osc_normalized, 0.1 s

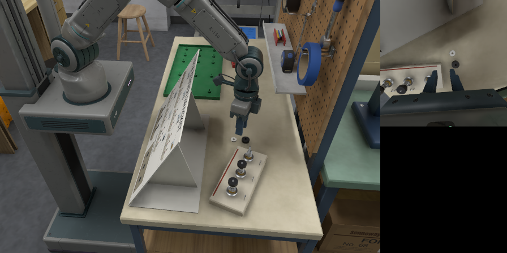R 589 -132 914, 0 -1 -100, 36 93 0, 28. Base. Camera 504 -848 1546, -8 74 -66, 100 9 -1

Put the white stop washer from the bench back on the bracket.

[-0.021, 0.059, -0.080, 0.000, 0.000, 0.000, 0.48, 0.000, 0.000, 0.000]
